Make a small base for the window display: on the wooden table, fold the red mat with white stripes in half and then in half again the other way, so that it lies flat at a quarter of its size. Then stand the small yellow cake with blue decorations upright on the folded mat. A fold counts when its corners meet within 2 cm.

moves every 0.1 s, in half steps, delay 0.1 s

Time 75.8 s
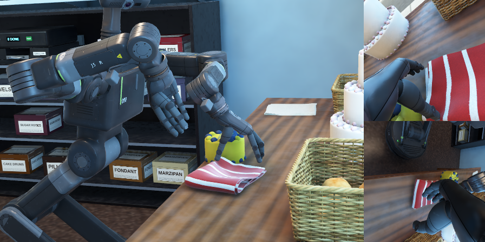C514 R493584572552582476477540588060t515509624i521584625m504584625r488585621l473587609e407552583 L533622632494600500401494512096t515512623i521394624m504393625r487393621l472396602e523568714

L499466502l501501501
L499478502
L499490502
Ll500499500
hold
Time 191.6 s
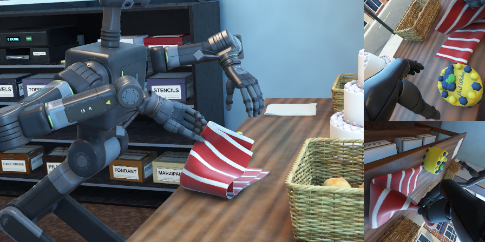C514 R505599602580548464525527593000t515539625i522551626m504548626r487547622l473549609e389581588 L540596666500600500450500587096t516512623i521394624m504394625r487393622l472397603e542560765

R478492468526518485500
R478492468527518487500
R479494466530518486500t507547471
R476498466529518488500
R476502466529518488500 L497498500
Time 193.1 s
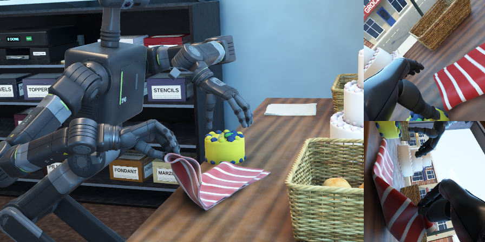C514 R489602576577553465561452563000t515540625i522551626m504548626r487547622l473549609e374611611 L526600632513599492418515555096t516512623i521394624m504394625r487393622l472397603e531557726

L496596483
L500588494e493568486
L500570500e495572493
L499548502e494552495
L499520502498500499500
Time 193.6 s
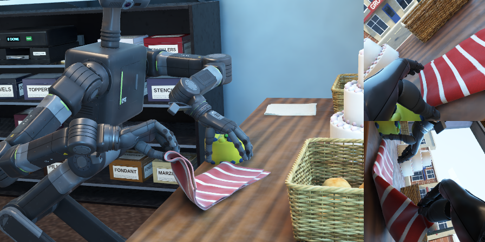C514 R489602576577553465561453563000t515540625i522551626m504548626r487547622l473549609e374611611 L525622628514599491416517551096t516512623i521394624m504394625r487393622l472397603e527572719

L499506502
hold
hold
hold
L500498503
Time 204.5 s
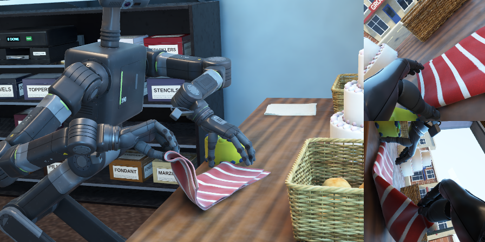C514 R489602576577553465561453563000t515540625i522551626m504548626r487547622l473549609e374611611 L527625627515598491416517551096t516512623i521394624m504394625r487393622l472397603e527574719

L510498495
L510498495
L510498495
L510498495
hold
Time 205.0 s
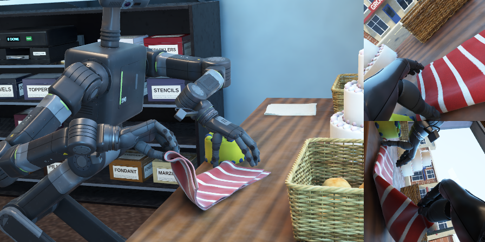C514 R489602576577553465561453563000t515540625i522551626m504548626r487547622l473549609e374611611 L530625625515598491416517551096t516512623i521394624m504394625r487393622l472397603e526574718

hold
hold
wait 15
L504498498
L508498497
L508498497
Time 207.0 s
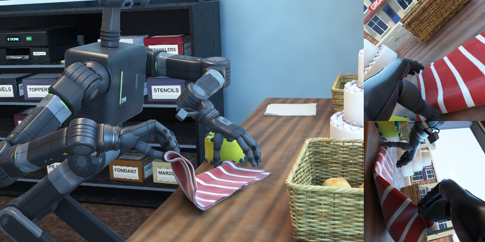C514 R489602576577553465561453563000t515540625i522551626m504548626r487547622l473549609e374611611 L531625624515598491416518551096t516512623i521394624m504394625r487393622l472397603e526574718

L508498497
hold
hold
hold
hold
hold
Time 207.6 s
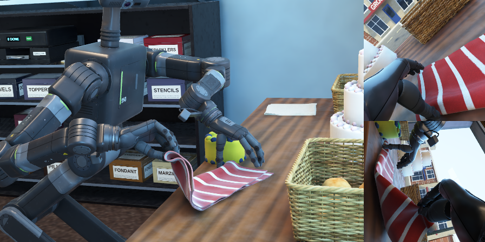C514 R489602576577553465561453563000t515540625i522551626m504548626r487547622l473549609e374611611 L532625623515598491416517551096t515512623i521394624m504394625r487393622l472397603e526574717

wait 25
Ri495471484
hold
hold
L502488504
L505478504
L510482504
L513494500
L514504499
L511508496
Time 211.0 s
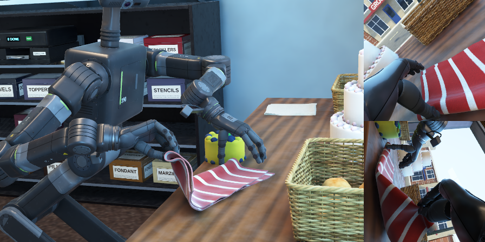C514 R489602576577553465561453563000t515540625i522551626m504548626r487547622l473549609e374611611 L534623623515598491416518551096t516512623i521394624m504394625r487393622l472397603e526573718

L508506497
L508502497
L508502497
L508502497
hold
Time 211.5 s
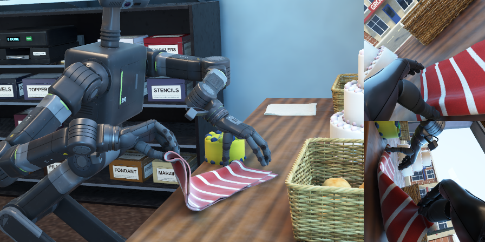C514 R489602576577553465561453563000t515540625i522551626m504548626r487547622l473549609e374611611 L537624622515598491416517551096t515512623i521394624m504394625r487393622l472397603e526574717

hold
L500498503
hold
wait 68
L482490508
L463482516500500503500
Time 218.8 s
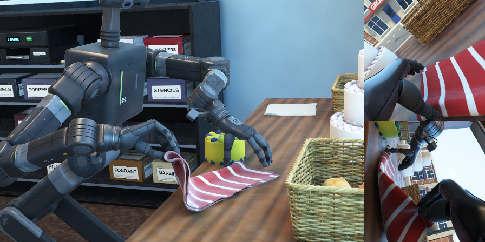C514 R489602576577553465561453563000t515540625i522551626m504548626r487547622l473549609e374611611 L537625622515598491416517551096t515512623i521394624m504394625r487393622l472397603e526574717

L442480524502502510500
L429482534504504517500e506500508
L418484540507504522500e506504511
L419486541506504524500e506504508
L437488533504504520500e503504505
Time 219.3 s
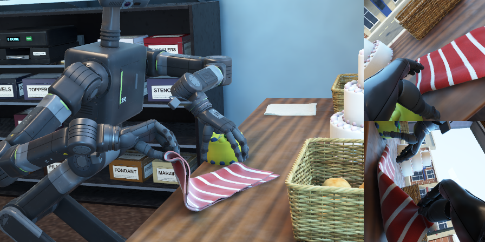C514 R489602576577553465561453563000t515540625i522551626m504548626r487547622l473549609e374610611 L520620629502600493416505553096t515512623i521394624m504394625r487393622l472397603e527573720

L456492523505502515500
L477494512
hold
hold
hold
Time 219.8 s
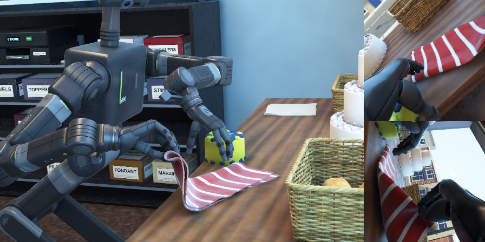C514 R489602576577553465561453563000t515540625i522551626m504548626r487547622l473549609e374610611 L511619633494600496416497554096t515512623i521394624m504394625r487393622l472397603e528573721

hold
hold
hold
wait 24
L495512506
L492526506
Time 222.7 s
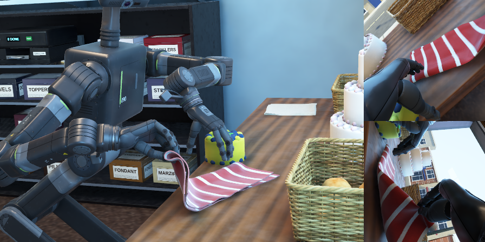C514 R489602576577553465561453563000t515541625i522551626m504549626r487547622l473549609e374610611 L511619633493600496416497554096t515512623i521394624m504394625r487393622l472397603e528573721

L493528505
L499520502
L503512500
L507508498
L505504497
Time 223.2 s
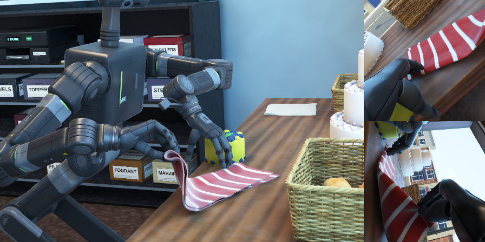C514 R489602576577553465561453563000t515541625i522552626m504549626r487547622l473549609e374610611 L511625633493600496416497554096t515512623i521394624m504394625r487393622l472397603e528576721

L505500497
L507500495
L507498495
L504498498
hold
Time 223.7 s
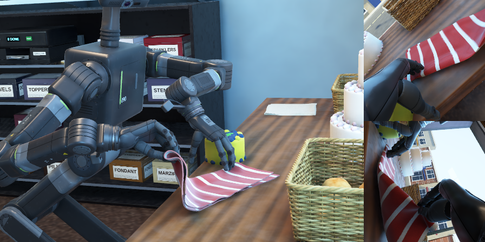C514 R489602576577553465561453563000t515541625i522552626m504549626r487547622l473549609e374610611 L512626632493600496416497554096t515512623i521394624m504394625r487393622l472397603e528577720

L500498503
hold
hold
hold
hold
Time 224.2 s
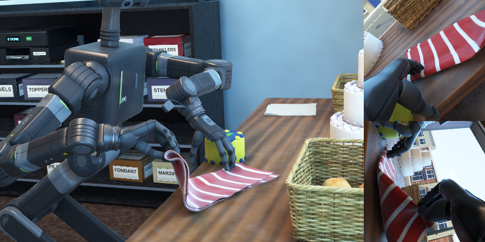C514 R489602576577553465561453563000t515541625i522552626m504549626r487547622l473549609e374610611 L513626632493600496416497554096t515512623i521394624m504394625r487393622l472397603e528576720

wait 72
Ri495471484
hold
hold
hold
hold
hold
hold
hold
hold
hold
hold
hold
hold
hold
hold
L496504505
L489508506
L484506510
L477500512
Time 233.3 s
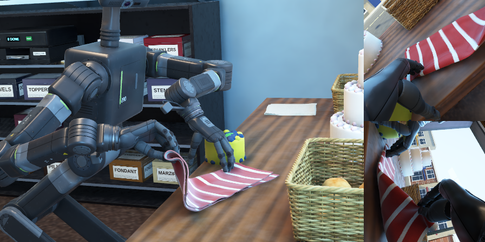C514 R489602576577553465561453563000t515541625i522552626m504549626r487547622l473549609e374610611 L511627632494600496416497554096t515512623i521394624m504393625r487393622l472397603e527577721

L475500513
L477500512
L487498510
hold
hold
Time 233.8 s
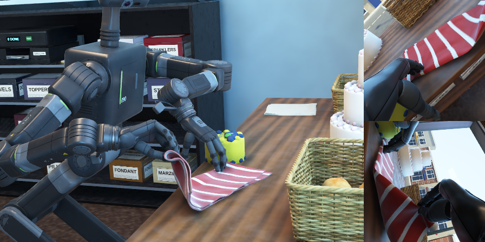C514 R489602576577553465561453563000t515541625i522552626m504549626r487547622l473549609e374610611 L506627635494600496416497554096t515512623i521394624m504393625r487393622l472397603e527577720

hold
hold
Lm500502500
hold
hold
hold
hold
hold
Lm499501500
hold
hold
hold
hold
Lm500500501
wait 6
Lm500500499
hold
hold
hold
hold
Lm501499500
hold
Lm500500501
Lm500500501
hold
hold
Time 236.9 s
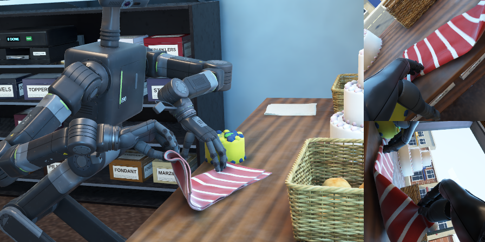C514 R489602576577553465561453563000t515541625i522552626m504549626r487547622l473549609e374610611 L507627635494600496416497554096t516512623i521394624m504394626r487393622l472397603e527577720

hold
hold
L500488500
L501476498
L503472500
L503474500
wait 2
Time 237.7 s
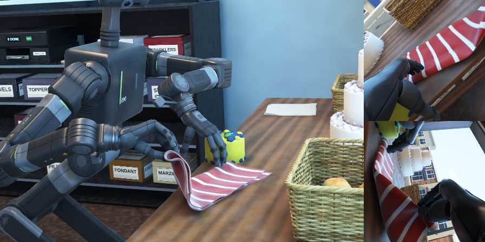C514 R489602576577553465561453563000t515541625i522552626m504549626r487547622l473549609e374610611 L507623634493600496416497554096t515512623i521394624m504393626r487393622l472397603e528575720

L500498503
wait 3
L515498497t499489502i500510502m500506500r500506500l500505502
L529496494500502500500t499483502i500516502m500512500r500511500l500509504e503506503
L539496491t500484501i500514501r500512500l500511505
L539496491t500489500i500510500m500511500r500512500l500511502
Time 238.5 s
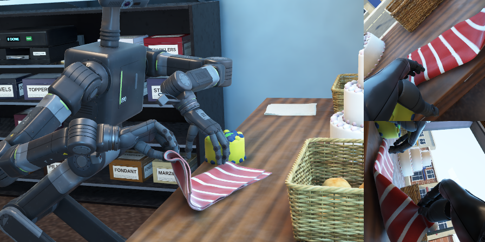C514 R488602576577553465561453563000t515541625i522552626m504549626r487547622l473549609e374611611 L510622633494600496416497555085t515502625i521404626m504400626r487399622l473405607e528574721

L542494491500500500500t500490500i500510500m500511500r500512500l500512501
L539496491t500487500i500510500m500511500r500512500l500511500
L538498493t500489500i500510500m500512500r500512500l500511500
L538496493500500500500t500491500i500511500m500512500r500512500l500511500
L539496491t500491500i500513500m500513500r500512500l500511500
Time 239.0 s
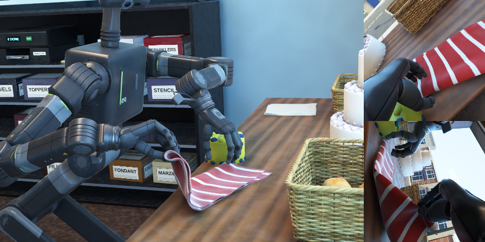C514 R489602576577553465561453563000t515541625i522552626m504549626r487547622l473549609e374611611 L520621631493600497417496555051t515484625i521420626m504416626r487417622l473422609e529574722

L539496491t500490500i500514500m500513500r500512500l500504500
L539496491500502500500t500490499i500507499m500512499r500511500l500505500
L538496493t500495499i500505499m500506499r500506500
L539496491t500500499m500501500r500503500
L539496491500500500500t501494498i500506499m500501499
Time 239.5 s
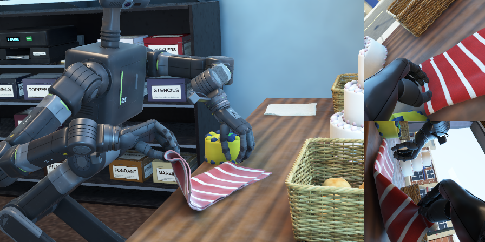C514 R489602576577553465561453563000t515541625i522552626m504549626r487547622l473549609e374611611 L531621628493600498417495556017t515469624i521437625m504437625r487437622l472435609e529573722

L539494491t500500501i500501500m500502500
L536496492t500498500i500501500
L533498492501500498500t501487496i500506498m500505499
L531500492t500498500i500499500m499500500
L528500492t500504501i500496501
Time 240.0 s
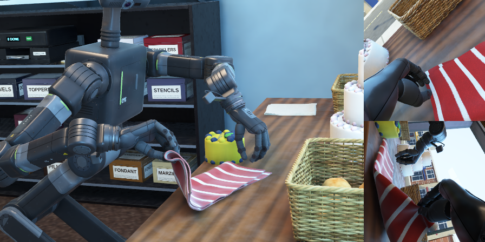C514 R489602576577553465561453563000t515541625i522552626m504549626r487547622l473549609e374611611 L541621625492600498417495556008t515464623i521442624m505439625r487438622l473436609e528573720

L525502492m500498501
L521504494
L518506494t500501501
L515506495
L514504493
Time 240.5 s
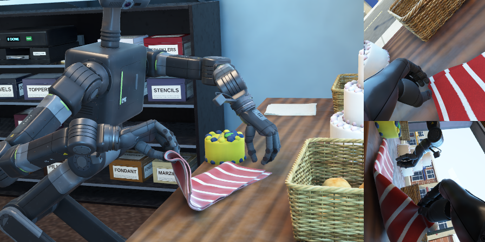C514 R489602576577553465561453563000t515541625i522552626m504549626r487547622l473549609e374611611 L548622622493600499417495556014t515468624i521439625m504438625r487438622l473436609e526573717

L514504493
L512504495
hold
hold
hold
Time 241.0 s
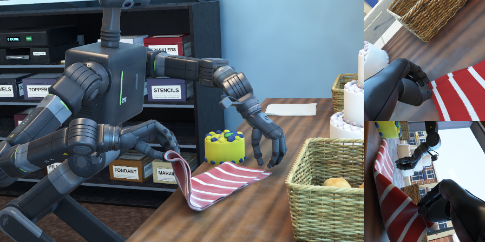C514 R489602576577553465561453563000t515541625i522552626m504549626r487547622l473549609e374611611 L551624621493600499417495556014t515468625i521439625m504438625r487438622l473436609e524574715

hold
hold
L500498503
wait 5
L497496500
hold
hold
hold
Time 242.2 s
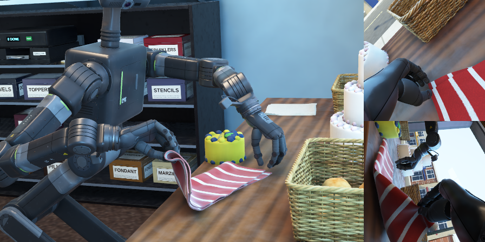C514 R489602576577553465561453563000t515541625i522552626m504549626r487547622l473549609e374611611 L551624620493600499417495556014t515468625i521439625m504438625r487438622l473436609e524574714

L496506499503500503500
L494514498506500505500
L493516499
L496514502503500503500
L499510502
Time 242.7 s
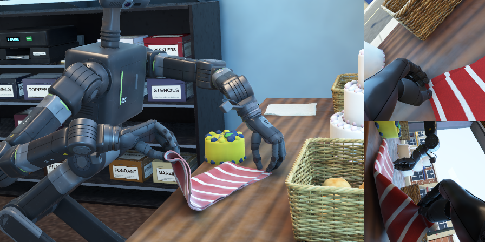C514 R489602576577553465561453563000t515541625i522552626m504549626r487547622l473549609e374611611 L550627620490600502418491556014t515468625i521439625m504438625r487438622l473436609e521574712

L500508503
hold
hold
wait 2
L502502501t500494500i500504500m500505500r500506500l500506500
L503502500
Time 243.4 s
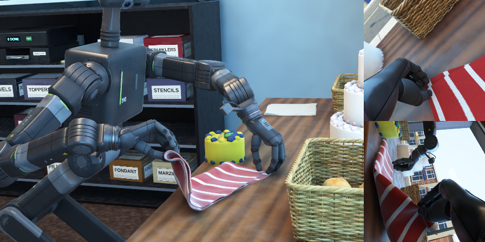C514 R489602576577553465561453563000t515541625i522552626m504549626r487547622l473549609e374611611 L550628620490599502418490556014t515468625i521439625m504439625r487438622l473436609e521575711

L506502500t500493499i500505500m500505500r500506500l500506500
L506502500t500497499i500505500m500505500r500506500l500506500
L506504500i500505500m500505500r500506500l500506500
Li500505500m500505500r500506499l500506500
Li500506500m500505500r500506499l500505500
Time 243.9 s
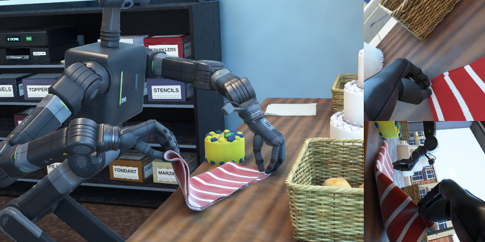C514 R488602576577553465561453563000t515541625i522552626m504549626r487547622l473549609e374611611 L551628619490599502418490556005t515466625i521446626m504446626r487448622l472446610e519575710

L502504501i500506499m500506500
Lt501488497i499505498m500503498r500502500
Lt503470488i498513494m500507495
Lt506457477i498520489m501511493
L502502504t508458474i499523487m501511494
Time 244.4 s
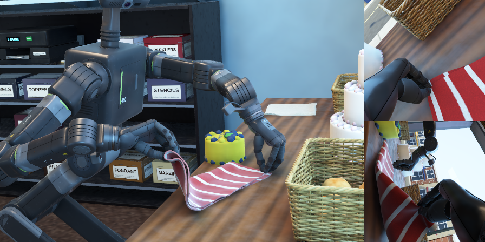C514 R488602576577553465561453563000t515541625i522552626m504549626r487547622l473549609e374611611 L551628619490599502418490556000t514460624i519452624m504452624r487453621l472451610e519575709

Lt509461475
hold
hold
L500492503
L500484503
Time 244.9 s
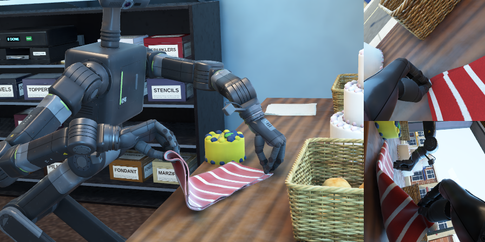C514 R489602576577553465561453563000t515541625i522552626m504549626r487547622l473549609e374611611 L552628619490599502418490556000t514454622i522451625m505453624r487453621l472451610e519575710

L500480503
L499480504
hold
L499494502
L499496502
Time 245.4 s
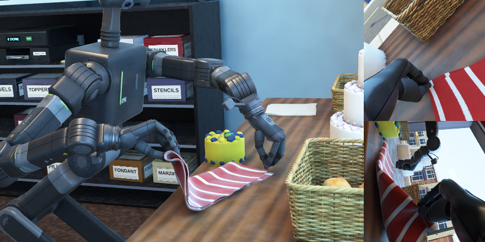C514 R489602576577553465561453563000t515541625i522552626m504549626r487547622l473549609e374611611 L552625619490599502418490556000t514454622i522451625m505453624r487453621l472451610e520573710

Li497523487m500509494r500496500l501496500
L500494506t507466477i497522487l500495500
L503484515t504476486i498514492m499503497r500494500l500495500
L509472526t501498497i500498499m499492501r500491501l499492500
L517474538t500514502i502486503m499486503r500491500l500490500
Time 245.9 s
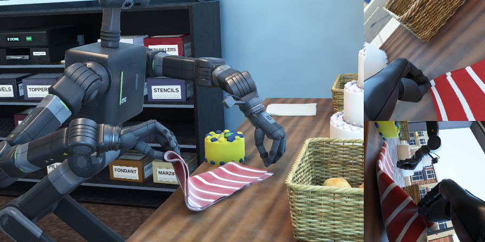C514 R489602576577553465561453563000t515541625i522552626m504549626r487547622l473549609e374611611 L552623620490599502418490556000t514453621i521449625m504451624r487448621l472446610e521573711

L519482545t500517502i501488501m499488502r500492500
L519490545t500514503i500492501m500492501
L517490538t500506501i499498499
L509494523t501501501m501499500
Li500501500
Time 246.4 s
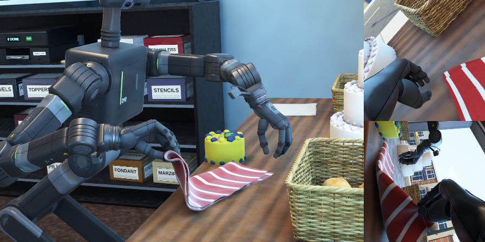C514 R489602576577553465561453563000t515541625i522552626m504549626r487547622l473549609e374611611 L557619630490599502418490556017t514469623i522437626m503437626r487438622l472437610e529571722

Li500501500m500501500
Lt500499500
L498498499t501499500i499501499m500501499
L490504487503502497500
L482510472505502494500
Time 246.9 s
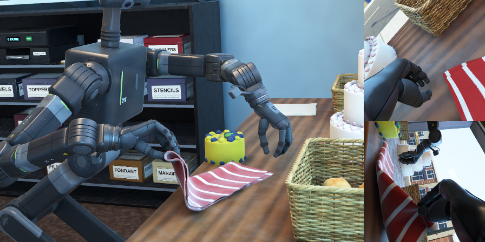C514 R489602576577553465561453563000t515541625i522552626m504549626r487547622l473549609e374611611 L557620630490599502418490556015t515468624i521439626m504439625r487438622l472437610e529571722

L480516465507500492500
L482520466507500492500
L486520477
L490520487
L497512495
